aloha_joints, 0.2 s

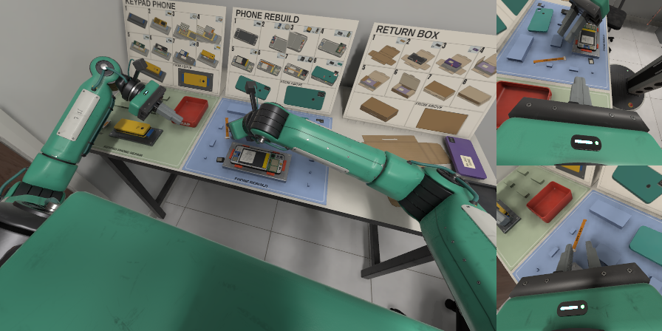R joints 65 5 -80 96 -144 59 42, 569 231 67, 46 61 -65, 79 -62 -3, 26. L joints 12 53 7 100 -71 97 -67, 502 394 98, 6 -82 -57, -100 -8 0, 0. Torso joints 555. Base. Camera 123 27 534, 54 20 -81, 34 -94 0
[0.215, 0.923, 0.116, 1.739, -1.234, 1.684, -1.161, 0.00, 1.141, 0.082, -1.397, 1.680, -2.513, 1.030, 0.736, 0.24, 0.555, 0.000, 0.000, 0.000]

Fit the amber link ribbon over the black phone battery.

[0.216, 0.923, 0.115, 1.740, -1.234, 1.684, -1.160, 0.00, 1.135, -0.016, -1.388, 1.590, -2.613, 1.143, 0.866, 0.24, 0.555, 0.000, 0.000, 0.000]
